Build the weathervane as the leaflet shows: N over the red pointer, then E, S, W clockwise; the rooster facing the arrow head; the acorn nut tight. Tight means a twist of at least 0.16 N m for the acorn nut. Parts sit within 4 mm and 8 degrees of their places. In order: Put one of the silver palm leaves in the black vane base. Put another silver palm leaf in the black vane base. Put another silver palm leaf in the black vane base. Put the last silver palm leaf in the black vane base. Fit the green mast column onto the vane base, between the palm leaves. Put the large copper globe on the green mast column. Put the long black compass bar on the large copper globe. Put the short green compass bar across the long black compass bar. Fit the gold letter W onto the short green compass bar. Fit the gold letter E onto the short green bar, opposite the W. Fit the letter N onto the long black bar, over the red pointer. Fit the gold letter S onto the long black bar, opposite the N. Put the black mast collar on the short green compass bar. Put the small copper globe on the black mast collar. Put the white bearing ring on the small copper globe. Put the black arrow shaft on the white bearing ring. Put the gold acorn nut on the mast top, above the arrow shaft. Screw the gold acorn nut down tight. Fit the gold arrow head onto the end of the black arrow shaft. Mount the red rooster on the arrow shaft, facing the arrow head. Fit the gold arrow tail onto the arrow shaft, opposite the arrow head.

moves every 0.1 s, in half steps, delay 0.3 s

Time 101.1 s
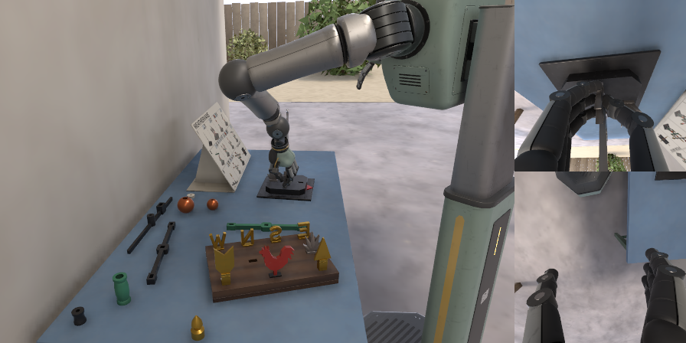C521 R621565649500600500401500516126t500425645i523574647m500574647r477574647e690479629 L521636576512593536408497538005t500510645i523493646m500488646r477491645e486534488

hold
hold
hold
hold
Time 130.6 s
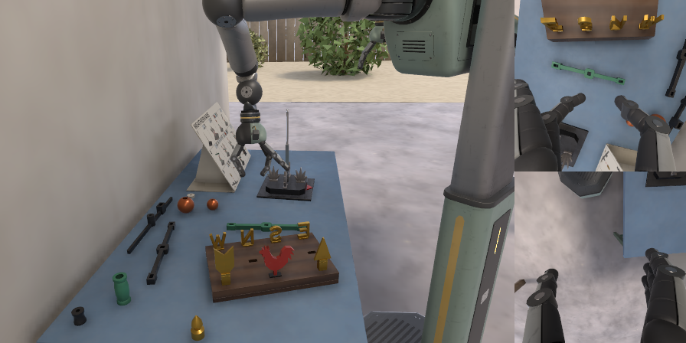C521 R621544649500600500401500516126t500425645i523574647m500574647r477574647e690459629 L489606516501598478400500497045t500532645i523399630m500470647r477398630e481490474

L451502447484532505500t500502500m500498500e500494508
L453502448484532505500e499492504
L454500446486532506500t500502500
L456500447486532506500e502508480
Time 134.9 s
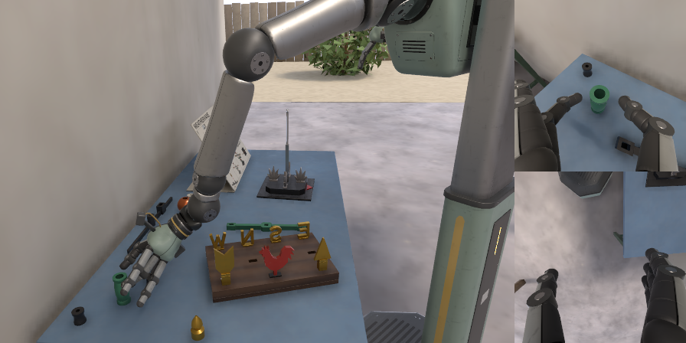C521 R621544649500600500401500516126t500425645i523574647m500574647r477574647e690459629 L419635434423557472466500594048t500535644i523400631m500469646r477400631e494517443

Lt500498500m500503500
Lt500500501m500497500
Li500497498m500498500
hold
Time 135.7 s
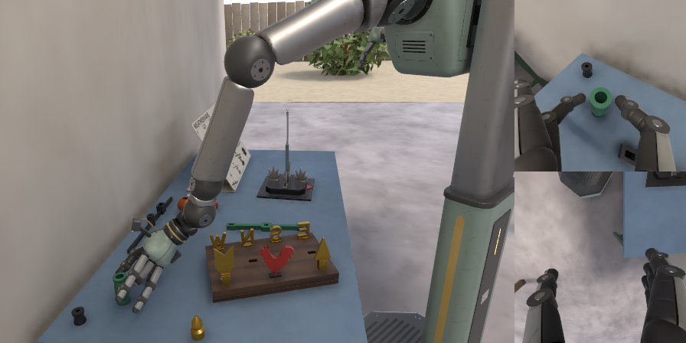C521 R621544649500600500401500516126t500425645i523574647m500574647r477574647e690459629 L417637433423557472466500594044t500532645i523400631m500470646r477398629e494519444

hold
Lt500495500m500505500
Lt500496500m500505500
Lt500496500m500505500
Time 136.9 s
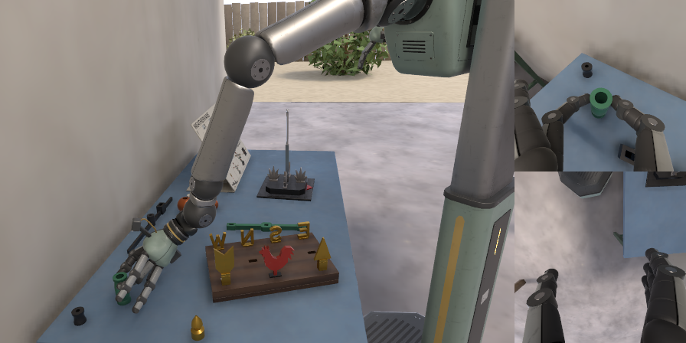C521 R621544649500600500401500516126t500425645i523574647m500574647r477574647e690459629 L417637433423557472466500594025t500523644i523402633m500480646r477400631e494519444

Li500507504r500507505
Li500507504r500507504
L503496499i500507504r500507504
Li500507504r500507504
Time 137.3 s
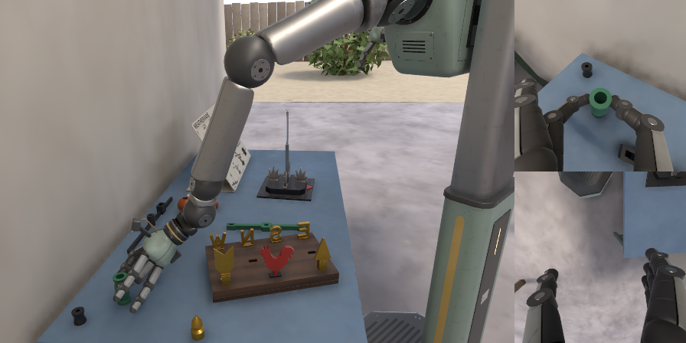C521 R621544649500600500401500516126t500425645i523574647m500574647r477574647e690459629 L417637433423557472466500594025t500522644i523409638m500480646r477408637e494519444

Li500506503r500507504
L503496499r500507503
Li500503501r500506503
hold
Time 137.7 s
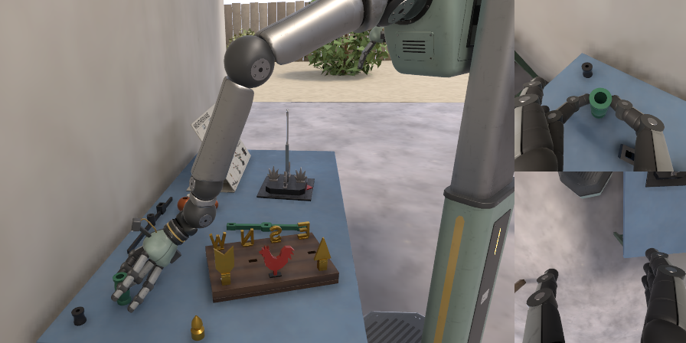C521 R621544649500600500401500516126t500425645i523574647m500574647r477574647e690459629 L417637433423557472466500594025t500522644i523418643m500480646r477416642e494519444

hold
L502488501
L502476501500502500500
L503456499500504500500
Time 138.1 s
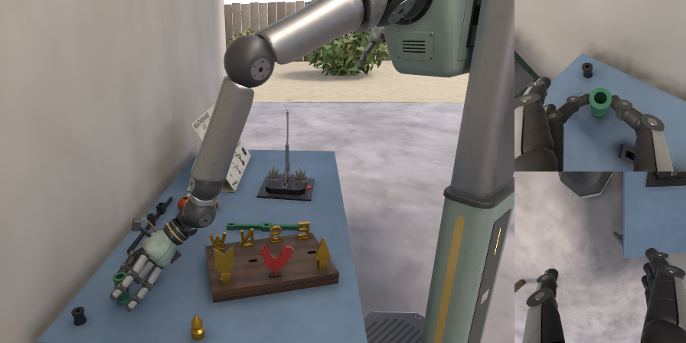C521 R621544649500600500401500516126t500425645i523574647m500574647r477574647e690459629 L417637433423557472466500594025t500522644i523421645m500480646r477422645e494519444

L503436499500506500500
L503420497500506500500
L504410499502508501500
L508412513502510501500
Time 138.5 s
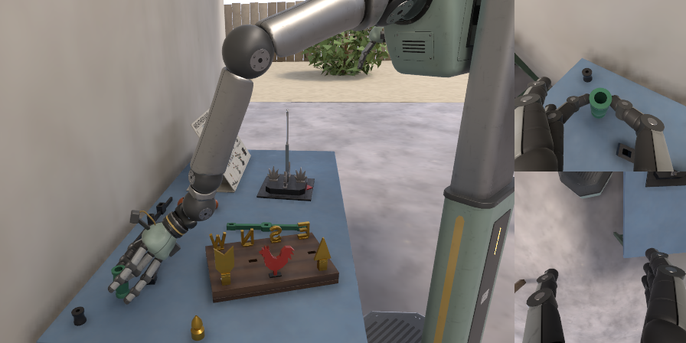C521 R621544649500600500401500516126t500425645i523574647m500574647r477574647e690459629 L417628433422557474468500595025t500522644i523422645m500480646r477423645e494510438

L514418529499512502500
L516428549499516502500
L522436563500516500500
L528450572500516500500
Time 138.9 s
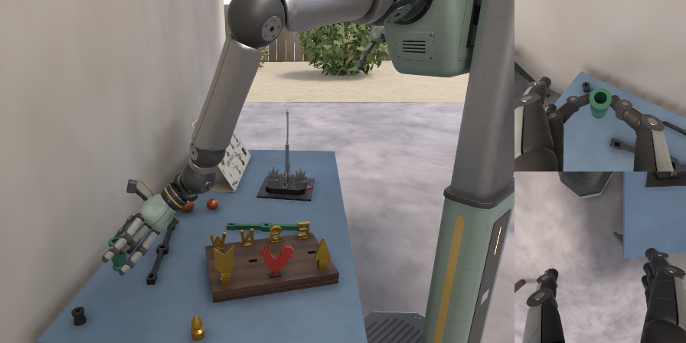C521 R621544648500600500401500517126t500425645i523574647m500574647r477574647e690459629 L418610436421557480475500597025t500522644i523422645m500480646r477423645e499496424

L529462576502518501500
L531466577502518501500
L531466577499518502500
L531466577499518502500
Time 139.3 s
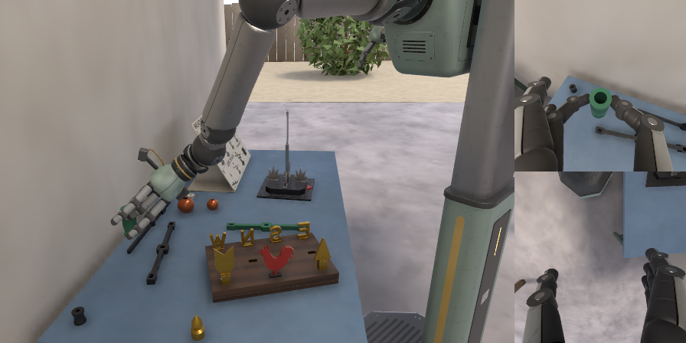C521 R621544649500600500401500517126t500425645i523574647m500574647r477574647e690459629 L423599452419558490488500599025t500522644i523422645m500480646r477423645e503491418

L533468577500516500500
L533466577502516501500
L533466575502518501500
L533464575500518500500e503504499
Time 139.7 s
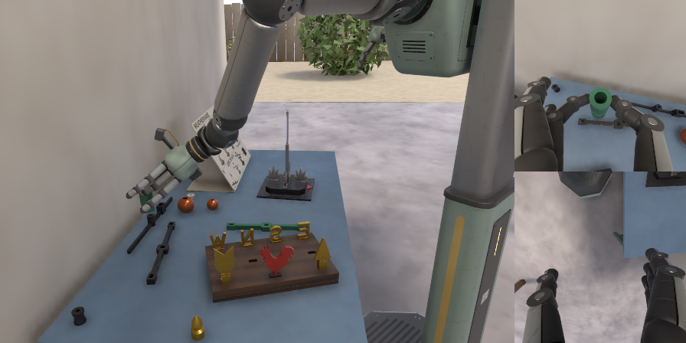C521 R621544649500600500401500516126t500425645i523574647m500574647r477574647e690459629 L430592469418557500500500600025t500522644i523422645m500480646r477423645e504489417

L534464573500516500500e500506500
L537466576500518500500
L541470576500518500500
L543470576500518500500
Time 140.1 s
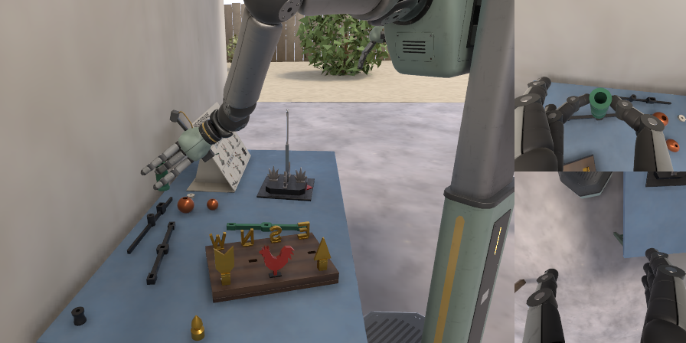C521 R621544649500600500401500516126t500425645i523574647m500574647r477574647e690459629 L437585486419557511513500599025t500522644i523422645m500480646r477423645e505489417

L544470574502518501500
L545468572502518501500
L548468569500518500500
L550470570500518500500
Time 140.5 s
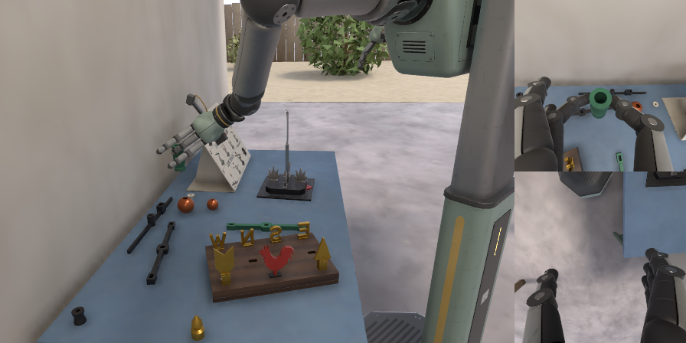C521 R621544649500600500401500516126t500425645i523574647m500574647r477574647e690459629 L446578503421557522526500596025t500522644i523422645m500480646r477423645e503490419

L551474570500518500500
L550476568500518500500
L552474569502520501500
L553476565500518500500
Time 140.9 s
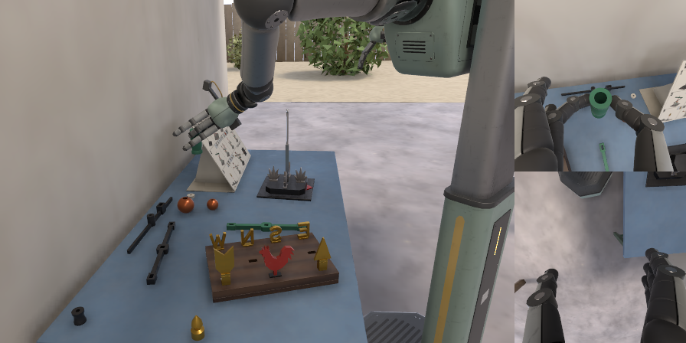C521 R621544649500600500401500516126t500425645i523574647m500574647r477574647e690459629 L456572519425557532539500592025t500522644i523422645m500480646r477423645e500492423

L556476563500518500500
L561476565500520500500
L564478564500518500500e473510548
L563480559500518500500e471508552
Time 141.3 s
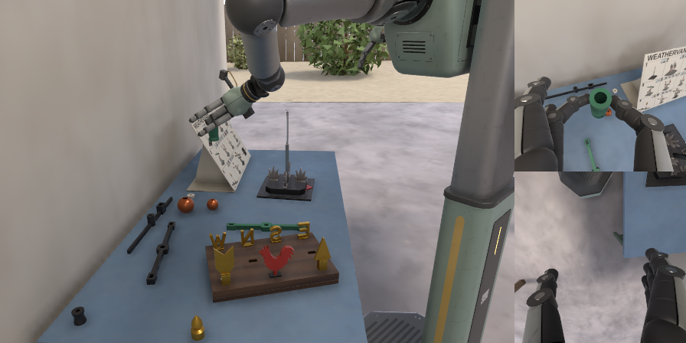C521 R621544649500600500401500516126t500425645i523574647m500574647r477574647e690459629 L467567534430557542552500586025t500522644i523422645m500480646r477423645e496495429

L565480560502518501500e471510558
L566482558500518500500
L561480559500518500500
L560482556500518500500
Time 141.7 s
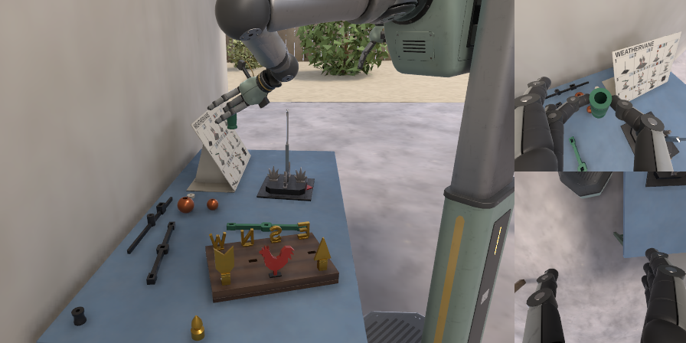C521 R621545649500600500401500517126t500425645i523574647m500574647r477574647e690460629 L481563549436557552563500577024t500522644i523422645m500480646r477423645e490497440

L561482554498518499500
L560482556498518499500
L561482559500518500500
L562484557500516500500e495500618
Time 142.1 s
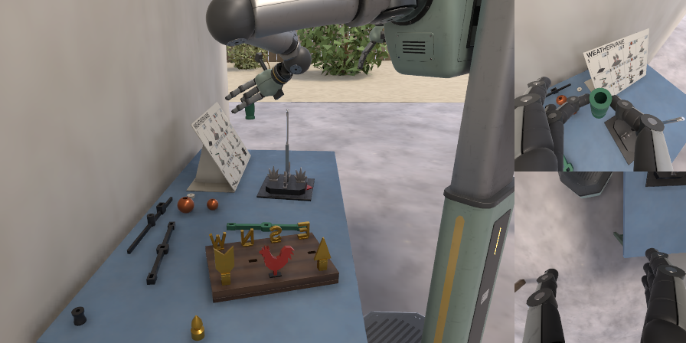C521 R621544649500600500401500516126t500425645i523574647m500574647r477574647e690459629 L493559560443557560572500569024t500522644i523422645m500480646r477423645e485499453

L563486553498514499500e501476632
L564492551498512499500e513446646
L564498551500508500500e530406660
L557502547e554382663
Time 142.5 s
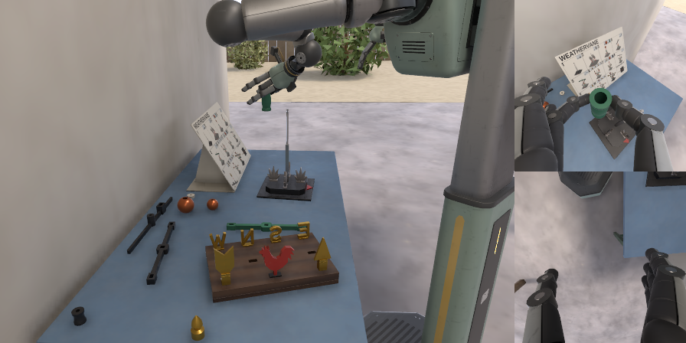C521 R621544649500600500401500516126t500425645i523574647m500574647r477574647e690459629 L509555575453557567582500557024t500522644i523422645m500480646r477423645e483499485

L552504543e575388649
L541506531e568428605
L528502517e546462560
L515500505e525482529
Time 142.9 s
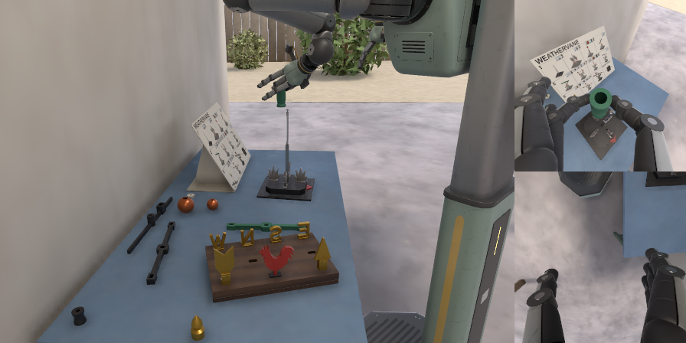C521 R621544649500600500401500517126t500425645i523574647m500574647r477574647e690459629 L521556587456557569584500554024t500522644i523422645m500480646r477423645e494477519

hold
hold
hold
hold
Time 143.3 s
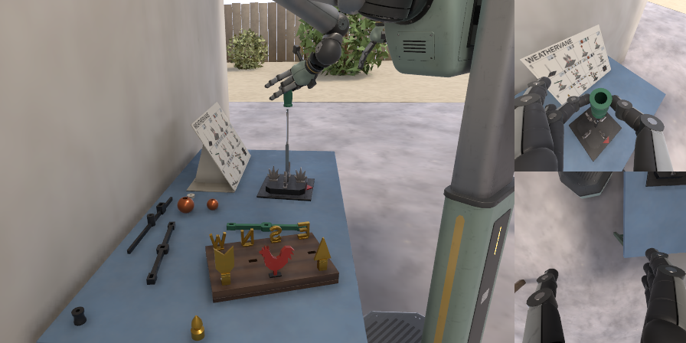C521 R621545649500600500401500516126t500425645i523574647m500574647r477574647e690460629 L525557589455557569584500554024t500522644i523422645m500480646r477423645e500472528

hold
L504498495
L502498492
hold
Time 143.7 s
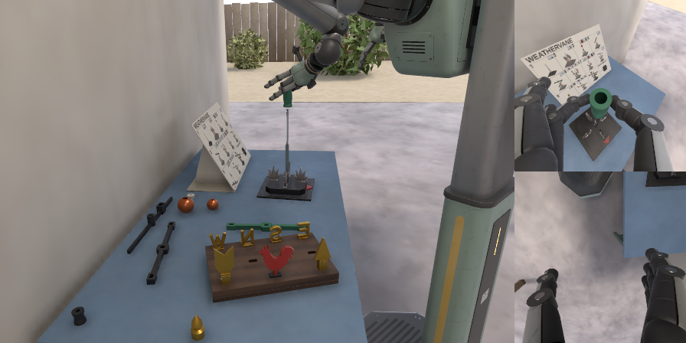C521 R621545649500600500401500516126t500425645i523574647m500574647r477574647e690460628 L525557590455557569584500554024t500522644i523422645m500480646r477423645e500472528

hold
hold
L501504498e505494506
L501510498e510490509
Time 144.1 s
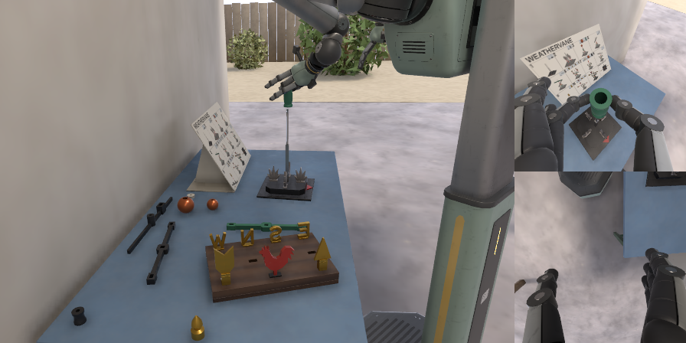C521 R621544649500600500401500517126t500425645i523574647m500574647r477574647e690460628 L525557589456557569584500554024t500522644i523422645m500480646r477423645e500472528

L501516498e510496509
L501526496e497520501
L501530496e490536499
L499536496500500500500i500501501m500534482
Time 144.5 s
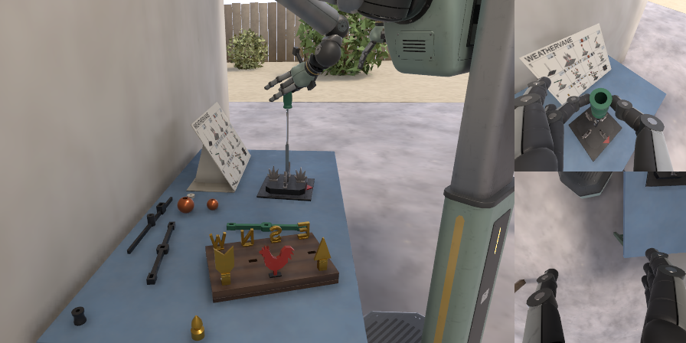C521 R621545649500600500401500517126t500425645i523574647m500574647r477574647e690459629 L525559590455557569584500555024t500522644i523422645m500480646r477423645e502470530

L501538496
L503538497
L504538495
L504536495
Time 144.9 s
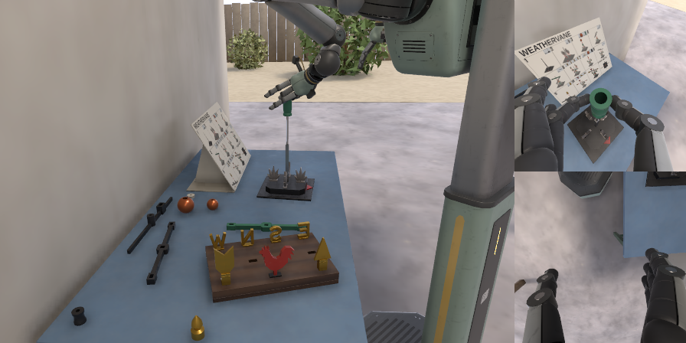C521 R621544649500600500401500516126t500425645i523574647m500574647r477574647e690459629 L525567590455557569584500554024t500522644i523422645m500480646r477423645e501478530

L502534494
L502536494
L504536495
L503536497
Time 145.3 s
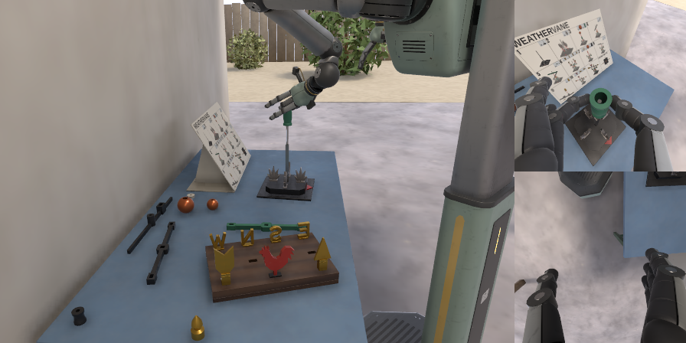C521 R621545649500600500401500517126t500425645i523574647m500574647r477574647e690459629 L525576590455557569584500555024t500522644i523422646m500480646r477423645e501483531

L503536497
L501536496
L501532496
L501526496
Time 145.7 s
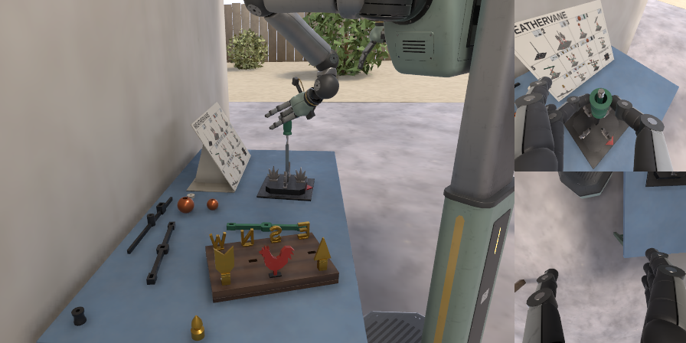C521 R621544649500600500401500516126t500425645i523574647m500574647r477574647e690459629 L525584590455557569584500555024t500522644i523422646m500480646r477423645e503485534

L502520494
L502510494
hold
L501498498
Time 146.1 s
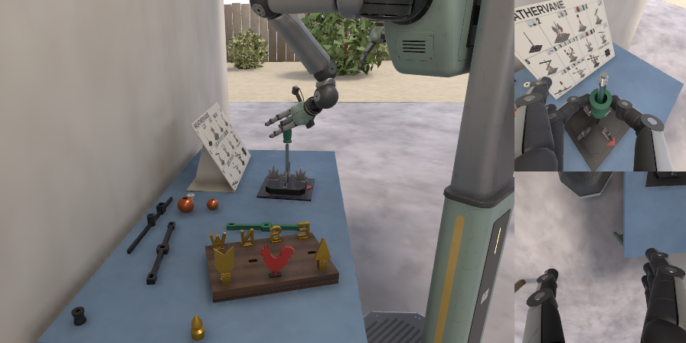C521 R621544649500600500401500517126t500425645i523574647m500574647r477574647e690459629 L525591590455557569584500554024t500522644i523422646m500480646r477423645e507486538

hold
hold
L501498496
hold
hold
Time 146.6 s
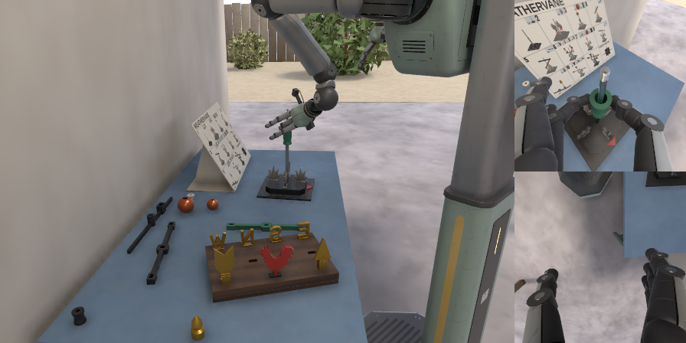C521 R621544649500600500401500516126t500425645i523574647m500574647r477574647e690459629 L525592589455557569584500554024t500522644i523422646m500480646r477423645e507486538

L499498496
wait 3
L501500496
hold
L501502496
L501502496
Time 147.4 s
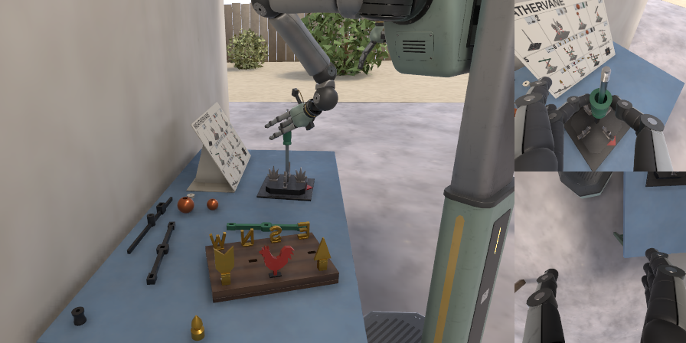C521 R621544649500600500401500516126t500425645i523574647m500574647r477574647e690459629 L524592589455557569584500554024t500522644i523422646m500480646r477423645e507486538

L501502498
L501502498
L501502496
L501502496
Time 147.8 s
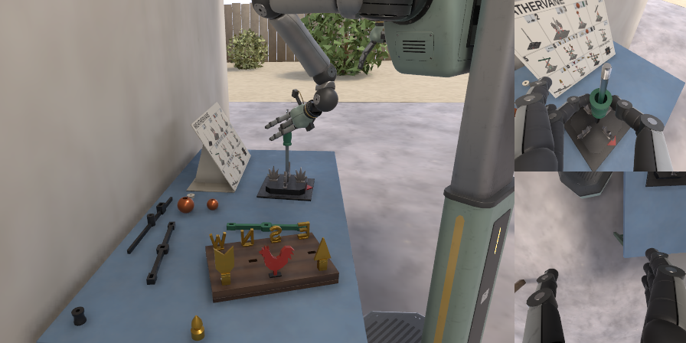C521 R621544649500600500401500516126t500425645i523574647m500574647r477574647e690459629 L524593589455557569584500554024t500522644i523422646m500480646r477423645e508486539

L501502496
L501502496
L501504498
L501504498
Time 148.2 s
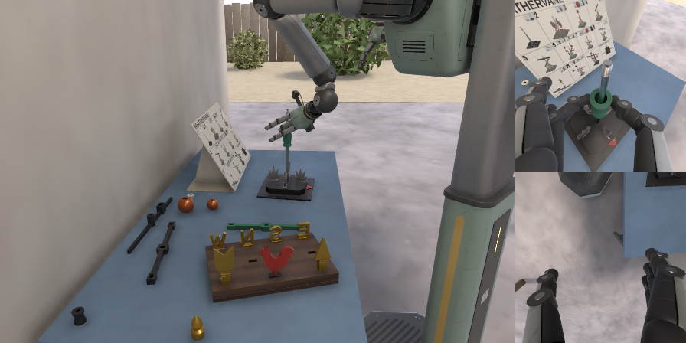C521 R621544649500600500401500516126t500425645i523574647m500574647r477574647e690459629 L525594589455557569584500554024t500522644i523422646m500480646r477423645e508487539

L501506496
L501508496
L501508498
L501508498
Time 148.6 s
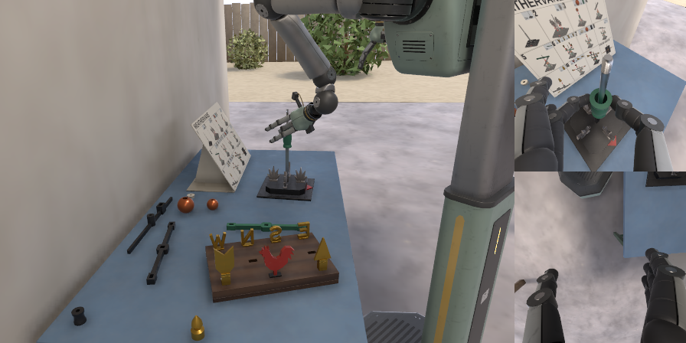C521 R621544649500600500401500516126t500425645i523574647m500574647r477574647e690459629 L525595589455557569584500554024t500522644i523422646m500480646r477423645e509487540

L501510496e503506503
L499510496e498506499
L499510496e497506497
L501508496e495508496
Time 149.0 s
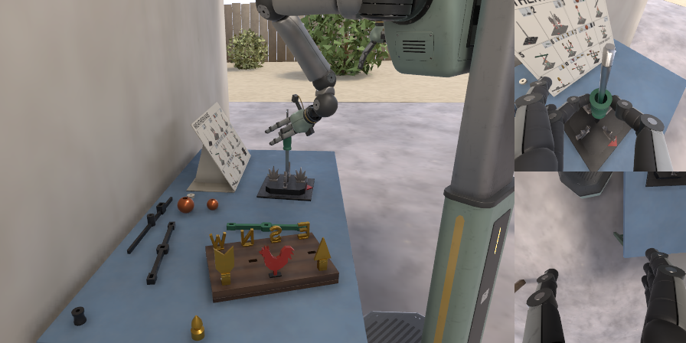C521 R621545649500600500401500516126t500425645i523574647m500574647r477574647e690459628 L525597590455557569584500554024t500522644i523422646m500480646r477423645e510489541

L503510497e494510494
L503508499e492510491
L499508496e492508491
L501510496e490510491
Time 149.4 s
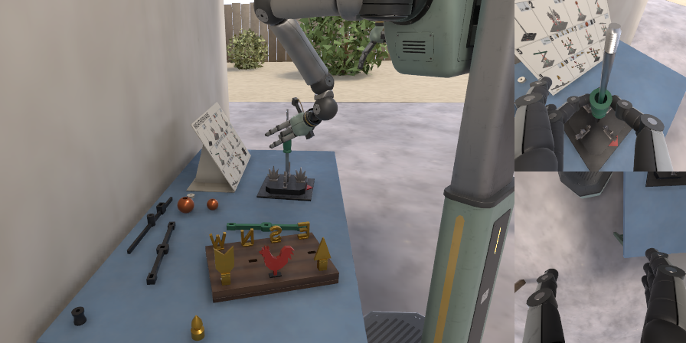C521 R621544649500600500401500516126t500425645i523574647m500574647r477574647e690459629 L525600589455557569584500554024t500522644i523422646m500480646r477423645e508491539

L503510499e489512488
L501510498e488514486
L501510496e486514483
L499508497e486512483
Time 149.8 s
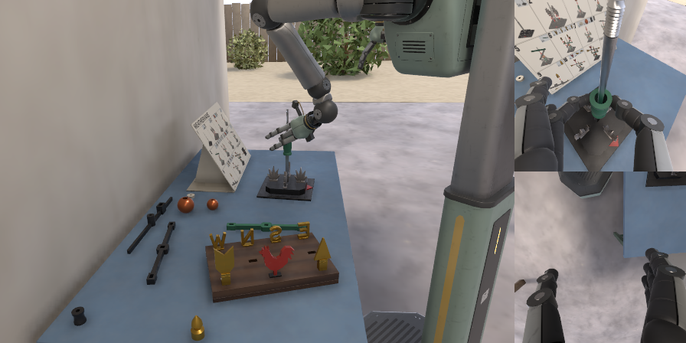C521 R621544649500600500401500516126t500425645i523574647m500574647r477574647e690459629 L525602589455557569584500555024t500522644i523422646m500480646r477423645e505494536

L501510498e488514486
L503512497501502498500e487518481
L503508499e488520479
L501508498e489524480
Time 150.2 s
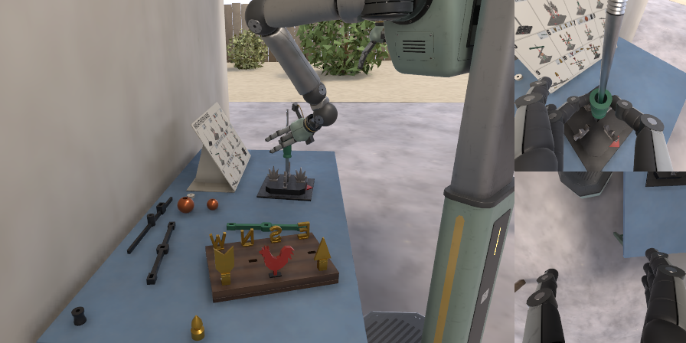C521 R621545649500600500401500516126t500425645i523574647m500574647r477574647e690459629 L525605589455557569584500555024t500522644i523422646m500480646r477423645e502499532

L497508497e491522482
L499510497500500500500e494522486
L501510498e497522489
L501510496e497520489
